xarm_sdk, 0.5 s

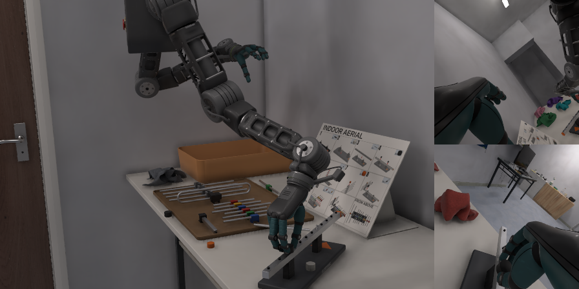R 255 -669 97, -1 -3 -100, -84 -54 2, 18, tips 14 30 124, 23 62 125, 6 63 125, -10 42 56. L 359 122 459, 25 -66 -71, -24 67 -70, 96, tips 15 12 123, 21 -106 124, 4 -106 125, -13 -107 122. Base. Camera -70 -1809 579, 14 97 -20, 99 -15 -4
right.set_servo_cartesian([254.9, -668.6, 96.7, 178.9, -1.1, -57.3])
right.set_gripper_position(155)
right.move_thumb(14.5, 29.6, 123.7)
right.move_index(23.3, 61.7, 125.0)
right.move_middle(6.1, 62.6, 125.1)
right.move_ring(-9.9, 42.4, 56.4)
left.set_servo_cartesian([358.9, 121.7, 459.0, -135.2, 0.2, -159.8])
left.set_gripper_position(850)
left.move_thumb(15.1, 12.0, 123.1)
left.move_index(21.1, -105.7, 124.2)
left.move_middle(4.0, -106.2, 125.3)
left.move_ring(-12.5, -106.9, 121.5)
base.move(0.0, 0.0, 0.0)

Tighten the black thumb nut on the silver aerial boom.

right.set_servo_cartesian([254.0, -671.0, 96.9, 178.9, -1.2, -95.9])
right.set_gripper_position(23)
right.move_thumb(16.9, 43.5, 119.9)
right.move_index(22.1, 55.0, 122.9)
right.move_middle(5.8, 56.0, 122.7)
right.move_ring(-9.9, 42.3, 56.4)
left.set_servo_cartesian([358.8, 121.5, 459.0, -135.3, 0.2, -159.8])
base.move(0.0, 0.1, 0.0)
